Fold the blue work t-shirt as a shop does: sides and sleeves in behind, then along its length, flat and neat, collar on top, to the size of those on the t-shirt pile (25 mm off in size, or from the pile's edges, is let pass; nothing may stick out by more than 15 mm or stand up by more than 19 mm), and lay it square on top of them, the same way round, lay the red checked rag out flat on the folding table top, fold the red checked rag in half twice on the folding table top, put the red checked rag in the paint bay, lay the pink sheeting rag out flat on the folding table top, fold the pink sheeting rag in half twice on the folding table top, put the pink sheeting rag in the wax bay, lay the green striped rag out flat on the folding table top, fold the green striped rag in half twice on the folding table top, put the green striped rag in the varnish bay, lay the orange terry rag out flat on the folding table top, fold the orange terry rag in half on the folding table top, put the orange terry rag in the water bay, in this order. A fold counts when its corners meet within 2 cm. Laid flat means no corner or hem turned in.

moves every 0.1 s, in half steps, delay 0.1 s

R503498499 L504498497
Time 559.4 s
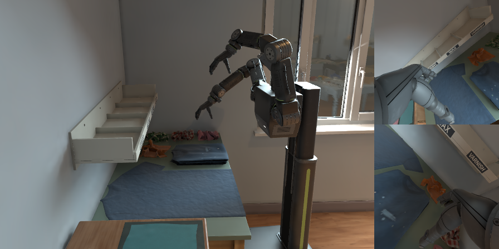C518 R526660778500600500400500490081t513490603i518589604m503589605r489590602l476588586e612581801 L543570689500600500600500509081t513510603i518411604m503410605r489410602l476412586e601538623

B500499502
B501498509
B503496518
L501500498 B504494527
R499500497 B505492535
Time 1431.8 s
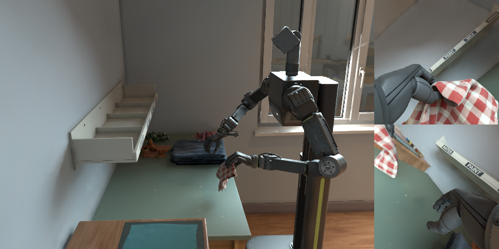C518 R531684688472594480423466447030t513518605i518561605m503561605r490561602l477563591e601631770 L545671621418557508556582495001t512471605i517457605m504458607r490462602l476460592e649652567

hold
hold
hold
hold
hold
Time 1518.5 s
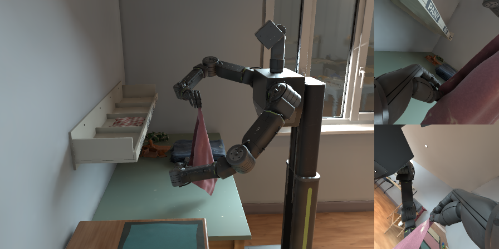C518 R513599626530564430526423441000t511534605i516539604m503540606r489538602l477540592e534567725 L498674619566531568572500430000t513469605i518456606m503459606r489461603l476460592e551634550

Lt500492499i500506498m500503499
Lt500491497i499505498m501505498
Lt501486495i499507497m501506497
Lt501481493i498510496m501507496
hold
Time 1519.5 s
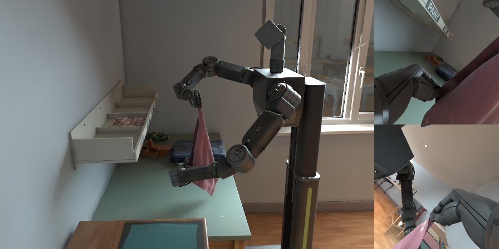C518 R513599626530564430526423441000t511534605i516539604m503540606r489538602l477540592e534567725 L498674619566531568572500430000t513467605i517459605m503460606r489462603l476461592e551634550

hold
hold
hold
hold
hold
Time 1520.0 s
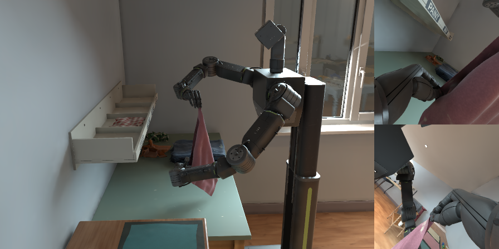C518 R513599626530564430526423441000t511534605i516539604m503540606r489538602l477540592e534567725 L498674619566531568572500430000t513467605i517459605m503460606r489462603l476461592e551634550

hold
hold
hold
hold
hold
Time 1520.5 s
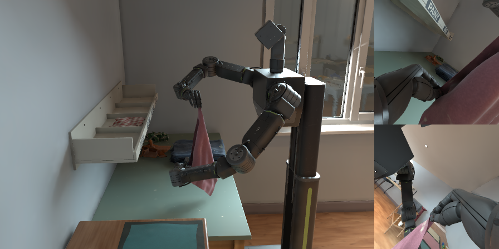C518 R513599626530564430526423441000t511534605i516539604m503540606r489538602l477540592e534567725 L498674619566531568572500430000t513467605i517459605m503460606r489462603l476461592e551634550

hold
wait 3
R503498504500502500500 L500496496499498502500
R502498505500506500500 L496494489498496504500
R501498512500512500500 L491492482496492509500
R500500515502516501500 L486490478492490512500
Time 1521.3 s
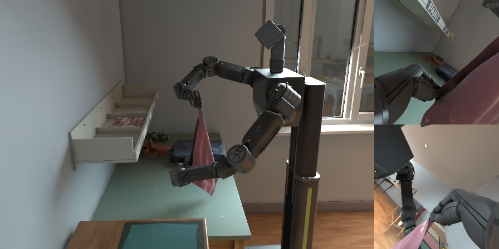C518 R513599626528564429524423440000t511534605i516539604m503540606r489538602l477540592e535567727 L497674618564533569573500432000t513467605i517459605m503460606r489462603l476461592e551634548

R499500522502520501500 L482486472491488515500
R498502523502524501500 L478480467489486519500
R496504527500526500500 L477478465488484521500
R494504528501528498500 L478476463487482523500
R492504527501528498500 L479476464488482521500
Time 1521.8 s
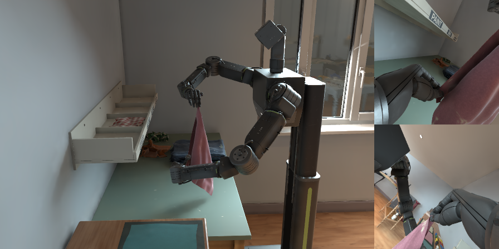C518 R511600631517565426515424437000t511534605i516539604m503540606r489538602l477540592e541568734 L493671612554545571579504438000t513467605i517459605m503460606r489462603l476461592e554631540

R492504527503528499500 L479476464488482521500
R493506525502528501500 L481474465488482521500
R491506524502528501500 L483474466488482521500
R491508524500528500500 L485472466488482521500
R488508525500528500500 L484470468488482521500
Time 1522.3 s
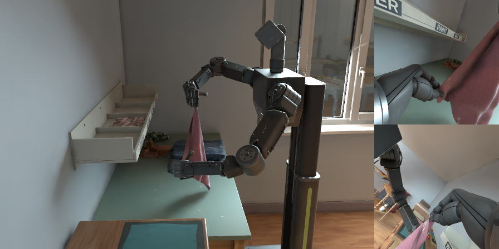C518 R508601636501566425500425434000t511534605i516539604m503540606r489538602l477540592e548570742 L487666604535560572585512449000t513467605i517459605m503460606r489462603l476461592e559628532

R486508526500528500500 L487468467488482521500
R486510526502528501500 L489466466488482521500e516470461
R484510525503528499500 L489466466488482521500
R484512525501528498500 L489464466488482521500
R481512526501528498500 L491464467489482519500
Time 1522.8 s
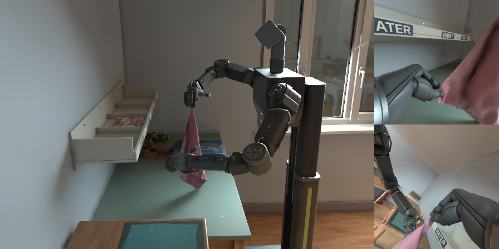C518 R504603641488566426488425435000t511534605i516539604m503540606r489538602l477540592e554574747 L484661597518569570589520458000t513467605i517459605m503460606r489462603l476461592e563622524

R479514526502528501500 L490462469488482521500
R477514525502528501500 L491462472486482520500
R476516524502528501500 L490460473486482520500
R476516524500528500500 L493460477486484520500
R476516524501528498500 L496458480488484521500
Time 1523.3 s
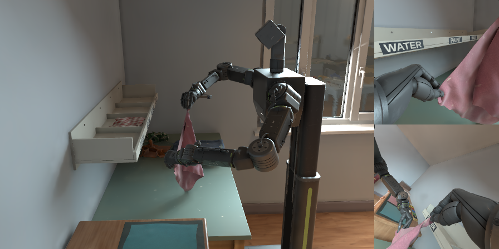C518 R499607646474567430475426438000t511534605i516539604m503540606r489538602l477540592e558581750 L481653591498577564590529467000t513467605i517459605m503460606r489462603l476461592e566614517

R478516523503528499500 L496460485487484523500
R479518521503528499500 L496460489487486523500
R477518520502528501500 L495460496485486522500
R476518522502528501500 L497460501485486522500
R474518523502528501500 L495462502485484522500
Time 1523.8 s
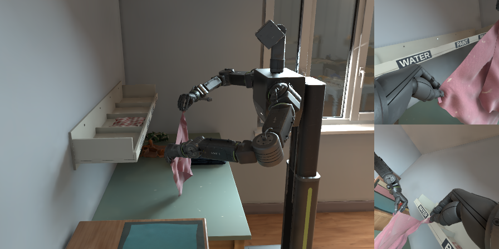C518 R493611651460568439462427444000t511534605i516539604m503540606r489538602l477540592e562592751 L479645588478582554588540474000t513467605i517459605m503461606r489462603l476461592e568610514

R476518524500528500500 L495460502485484522500
R476518522500530500500 L492462503485484522500
R476518522500530500500 L494464504485484522500
R477518520502530501500 L494466504487482523500
R477520520502528501500 L496468503488482521500
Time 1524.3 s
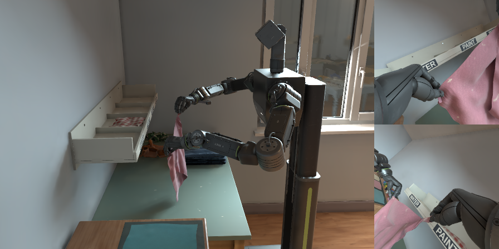C518 R487614656450569447452427451000t511534605i516539604m503540606r489538602l477540592e565605750 L477638588462582543584550478000t513467605i517459605m503461606r489462603l476461592e571617516

R477520520502530501500 L496468503488482521500
R475520519500530500500 L496468503488482521500e500532520
R476520518500530500500 L496468503487482523500
R476522518502528501500 L496468503487482523500
R477520516502528501500 L498468504488482521500
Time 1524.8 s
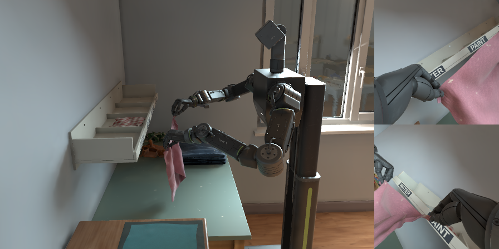C518 R482619660440569459443428462000t511534605i516539605m503539606r489538602l477540592e566615746 L475631588446579529578560483000t513467605i517459605m503461605r489462603l476461592e571624520

R477520516502528501500 L500470504488482521500
R478518514501526498500 L500472504491484520500
R481516513501524498500 L500478504492486518500
R486512511502518501500 L501480503493488514500
R490510507502512501500 L501486503495492511500
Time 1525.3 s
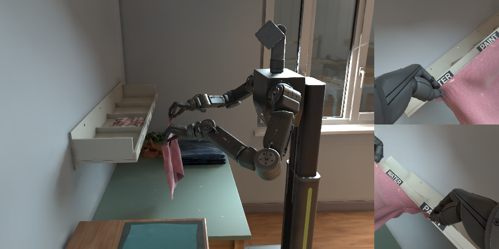C518 R477623663434570471436428472000t511534605i516540605m503539606r489538602l477540592e566623741 L474625589433572517571569487000t513467605i517459605m503461605r489462603l476461592e571630526

R496506505502508501500 L502490501
L502494501498498504500
hold
hold
L503500499
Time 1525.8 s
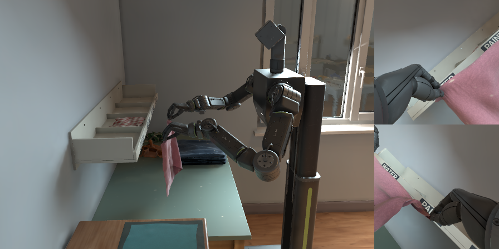C518 R475624664433570474435428474000t511534605i516540605m503539606r489538602l477540592e566624740 L474624589429570513569572488000t513467605i517459605m503461605r489462603l476461592e571631527

hold
hold
hold
hold
L504500497
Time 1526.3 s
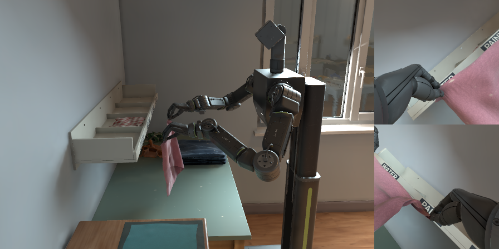C518 R475624664433570474435428474000t511534605i516540605m503539606r489538602l477540592e566624740 L474624589429570513569572488000t513467605i517459605m503461605r489462603l476461592e571631527

hold
hold
hold
hold
L502498501
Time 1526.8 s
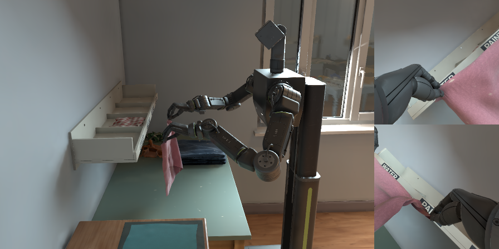C518 R475624664433570474435428474000t511534605i516540605m503539606r489538602l477540592e566624740 L474624588429570513569572488000t513467605i517459605m503461605r489462603l476461592e571631527

hold
hold
hold
hold
hold
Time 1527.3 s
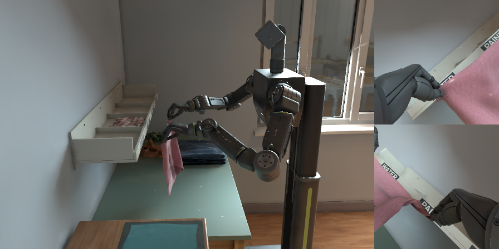C518 R475624664433570474435428474000t511534605i516540605m503539606r489538602l477540592e566624740 L474624589429570513569572488000t513467605i517459605m503461605r489462603l476461592e571631527

hold
hold
hold
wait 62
R503498499498500504500
R504500497497500507500
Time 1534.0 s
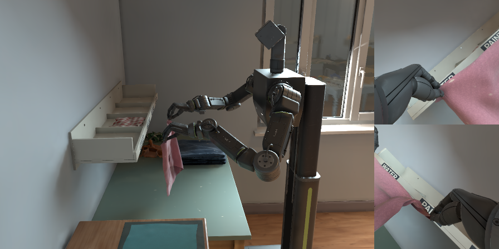C518 R475624664433569474436428474000t511534605i516540605m503539606r489538602l477540592e566624740 L474624589429570513569572488000t513467605i517459605m503461605r489462603l476461592e571631527

R504500497494500513500
R504502497493500519500
R504502495490500526500
R505502494488500530500
R505502494487500533500
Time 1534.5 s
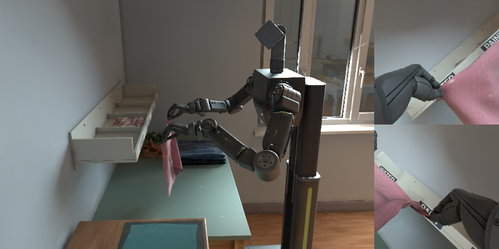C518 R475624663425560471444420478000t511534605i516540605m503539606r489538602l477540592e571633735 L474624589429570513569572488000t513467605i517459605m503461605r489462603l476461592e571631527

R505504494487500533500
R504504495488500536500
R504504497488500536500
R503506499488502534500
R504506500487502533500
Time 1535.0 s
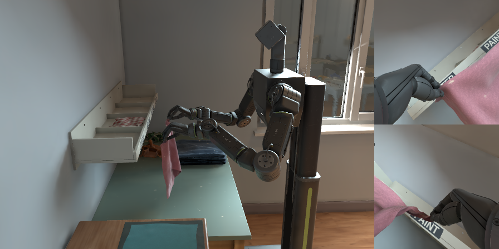C518 R475624662413535465468406487000t511534605i516539605m503539606r489538602l477540592e583650716 L474624589429570513569572488000t513467605i517459605m503461605r489462603l476461592e571631527

R504508500487502533500
R504508500487500533500
R503508499487500533500
R503506499487500533500
R502504501486502535500e486498412
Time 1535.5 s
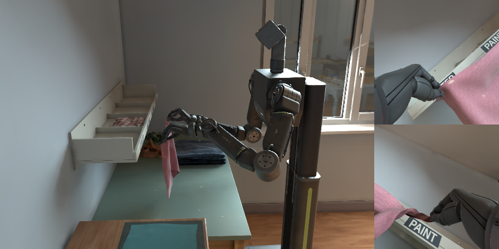C518 R475625662408510463491401496000t511534605i516539604m503539606r489538602l477540592e589658684 L474624588429570513569572488000t513467605i517459605m503461605r489462603l476461592e571631527

R502504501486502535500
R503502504486502535500e475492464
R503502504486500535500e470492479
R503504504487500533500e466494493
R500504504487500533500e461494499
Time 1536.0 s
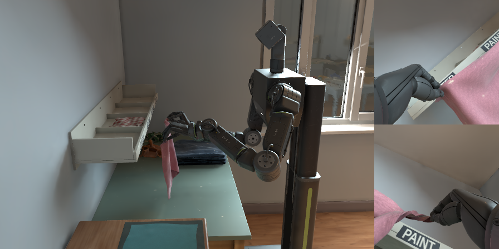C518 R475625662408486464513401505000t511534605i516539604m503539606r489538602l477540592e584657675 L474624588429570513569572488000t513467605i517459605m503461605r489462603l476461592e571631527

R500502504488500530500e461494508
R500502504490500526500e463492514
R500500504493500521500
R503500504495500515500e476494513
hold
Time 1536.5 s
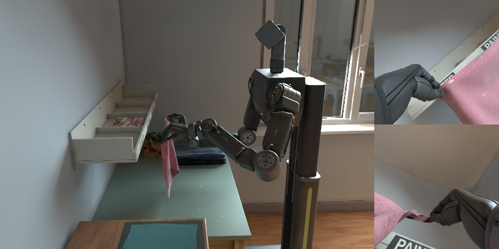C518 R475625662413466466532406512000t511534605i516539604m503539606r489538602l477540592e578656677 L474624588429570513569572488000t513467605i517459605m503461605r489462603l476461592e571631527

R502500501498500504500
hold
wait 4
R503498504
hold
hold
